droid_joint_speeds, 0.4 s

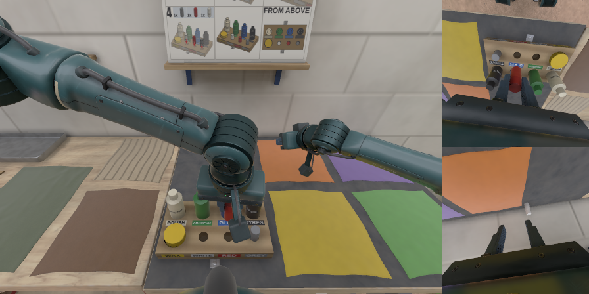R joints 68 51 -76 104 -143 56 -125, 608 -218 989, 76 10 -64, -14 99 0, 42. L joints 112 11 -106 117 92 -72 97, 347 -21 1012, 20 -3 -98, 14 99 0, 23. Torso joints 425. Base. Head 0 39. Camera 115 0 1364, 78 0 -63, 0 -100 0

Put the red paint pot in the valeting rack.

[0.00, 0.00, 0.00, 0.00, 0.00, 0.00, 0.00, 0.62, -0.33, -0.12, -0.29, -0.08, -0.45, 0.19, 0.17, 1.00, 0.000, 0.000, 0.000, 0.000, 0.00, 0.00]
